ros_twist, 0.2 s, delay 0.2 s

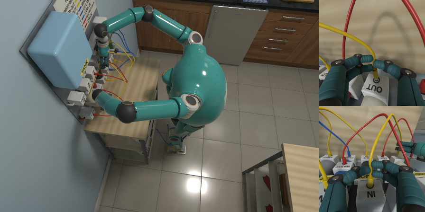R 544 -22 1141, 7 14 -99, -13 98 13, 0, tips 0 -11 130, 12 6 131, -12 6 131. L 533 150 965, 12 -34 -93, 20 93 -31, 0, tips 0 11 131, 12 -5 131, -12 -4 131. Base. Camera 94 749 2109, 7 -48 -88, -99 -15 0

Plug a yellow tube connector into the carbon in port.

right_twist: {linear: {x: 0.000, y: 0.000, z: 0.000}, angular: {x: 0.00, y: 0.00, z: 0.00}}
right_gripper: {position: 0.000}
right_thumb: {thumb_x: 0.000, thumb_y: 0.000, thumb_z: 0.000}
right_index: {index_x: 0.000, index_y: 0.000, index_z: 0.000}
right_middle: {middle_x: 0.000, middle_y: 0.000, middle_z: 0.000}
left_twist: {linear: {x: 0.002, y: -0.001, z: 0.003}, angular: {x: 0.00, y: 0.00, z: 0.00}}
left_gripper: {position: 0.000}
left_thumb: {thumb_x: 0.000, thumb_y: 0.000, thumb_z: 0.000}
left_index: {index_x: 0.000, index_y: 0.000, index_z: 0.000}
left_middle: {middle_x: 0.000, middle_y: 0.000, middle_z: 0.000}
cmd_vel: {linear: {x: -0.002, y: 0.000}, angular: {z: 0.00}}
